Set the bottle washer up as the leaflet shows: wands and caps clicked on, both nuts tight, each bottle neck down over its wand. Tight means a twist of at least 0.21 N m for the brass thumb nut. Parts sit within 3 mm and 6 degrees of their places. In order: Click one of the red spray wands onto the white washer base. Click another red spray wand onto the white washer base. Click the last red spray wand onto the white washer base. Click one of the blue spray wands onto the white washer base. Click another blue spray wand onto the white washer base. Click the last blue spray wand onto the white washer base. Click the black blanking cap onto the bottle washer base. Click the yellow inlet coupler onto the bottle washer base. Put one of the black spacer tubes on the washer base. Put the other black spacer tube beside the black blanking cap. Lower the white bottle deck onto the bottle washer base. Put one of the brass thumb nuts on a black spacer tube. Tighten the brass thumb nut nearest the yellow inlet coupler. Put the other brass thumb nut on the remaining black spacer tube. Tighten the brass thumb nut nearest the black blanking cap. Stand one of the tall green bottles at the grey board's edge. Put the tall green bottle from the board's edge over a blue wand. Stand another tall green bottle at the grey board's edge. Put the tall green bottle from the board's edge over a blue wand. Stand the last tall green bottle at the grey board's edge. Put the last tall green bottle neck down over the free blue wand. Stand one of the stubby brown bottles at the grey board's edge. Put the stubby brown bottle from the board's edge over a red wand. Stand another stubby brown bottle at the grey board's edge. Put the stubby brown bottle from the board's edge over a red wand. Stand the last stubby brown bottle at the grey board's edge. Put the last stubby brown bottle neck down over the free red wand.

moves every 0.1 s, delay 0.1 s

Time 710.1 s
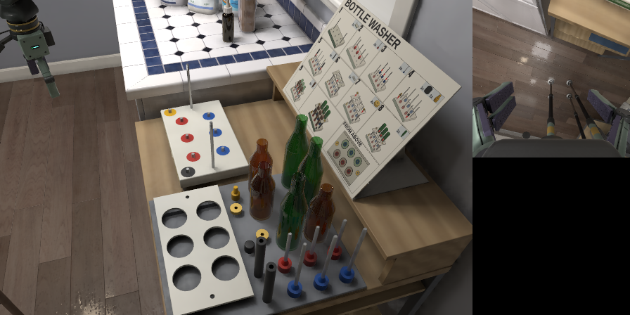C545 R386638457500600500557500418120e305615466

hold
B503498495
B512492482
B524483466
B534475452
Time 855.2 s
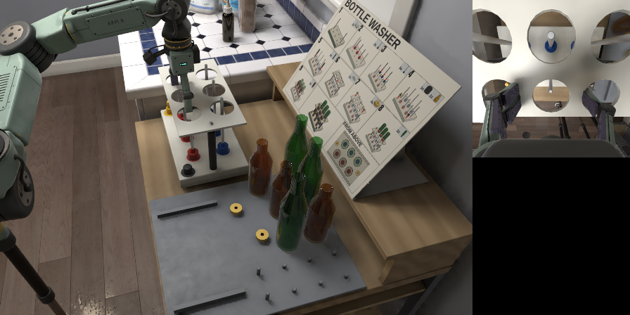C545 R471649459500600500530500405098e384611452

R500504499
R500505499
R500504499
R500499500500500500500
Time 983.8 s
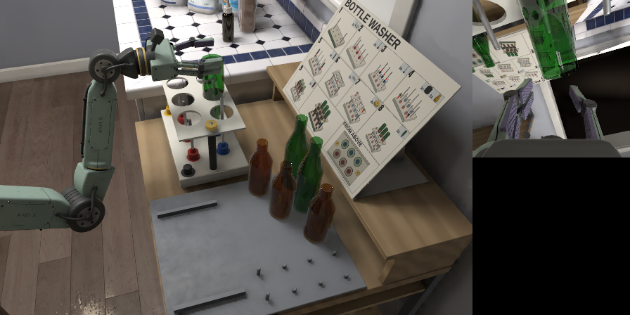C545 R490616456595506529476459588066e407692403

R503497473536505518500e495493515
R508502476536506518500e497492513
R516507478536507518500e498493511
R521511481535508517500
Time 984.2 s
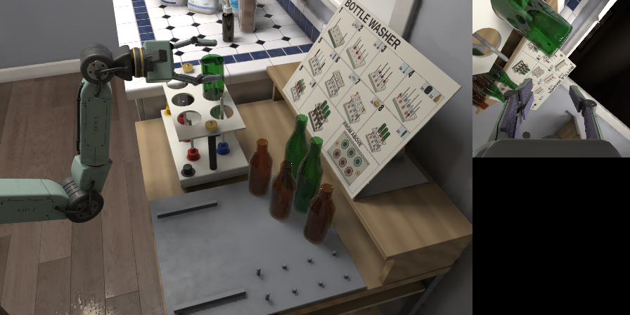C545 R492615445594517529499414552066e406689409

R525512483535509517500
R527513485536510518500
R525511483536511518500
R520509482535512517500e500484515
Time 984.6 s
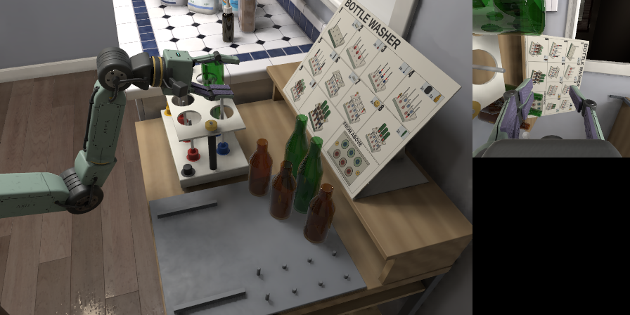C545 R503621438592527528529404499066e406684413

R518508480535514517500
R518508481534514517500
R520508481534515517500
R523509482534516517500e505475513
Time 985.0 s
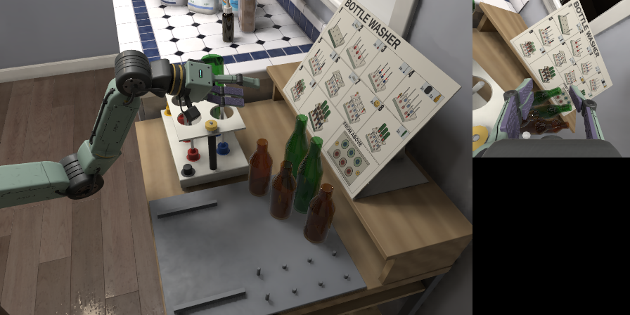C545 R512625429589537527546431445066e407676418

R526512484533517517500
R529513486531517516500
R531514488528517514500
R528514491523515512500
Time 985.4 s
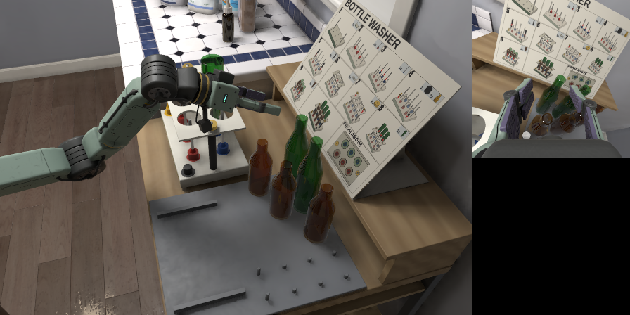C545 R525630422585547526539479410066e411664422

R523513496514509507500
R517510499506504502500
R509506500
R503501500
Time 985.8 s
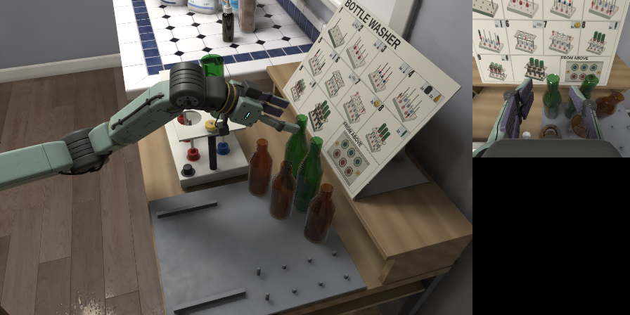C545 R534635421583550525529501404066e414661420

hold
hold
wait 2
R499499500
hold
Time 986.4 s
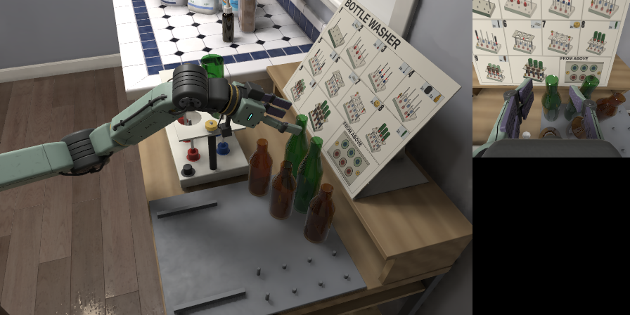C545 R534635421583550525529500404066e414661420

hold
R501501500
R506503502
R512506503e503495499
R515509504
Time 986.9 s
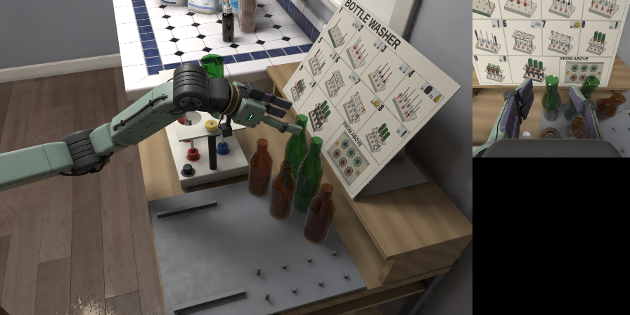C545 R536636422583550525529500404066e414660420

R515510504
R513509503
R511507503
R506504503
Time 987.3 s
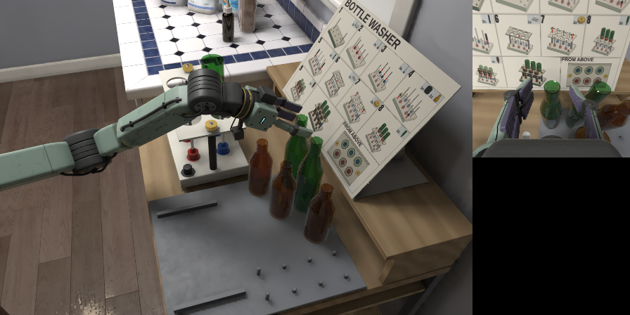C545 R542640423583550525529500404066e416659418

hold
hold
hold
R500501500500500501460
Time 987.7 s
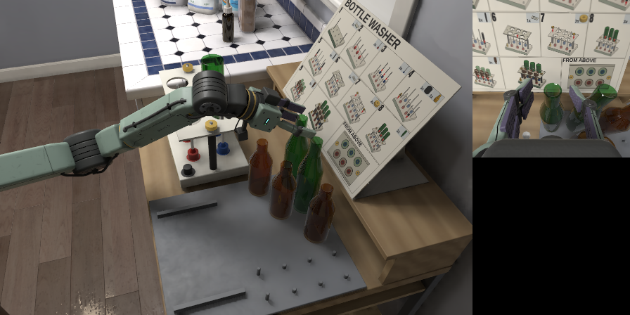C545 R543641424583550525529500404066e417659418

R500500500500500501460
R500500499500500500460
R500500499500500499460
R500500500500500500461
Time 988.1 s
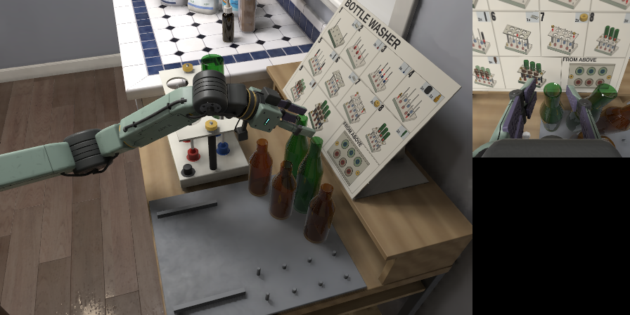C545 R543641424583550525529500404046e417659418

hold
hold
hold
hold
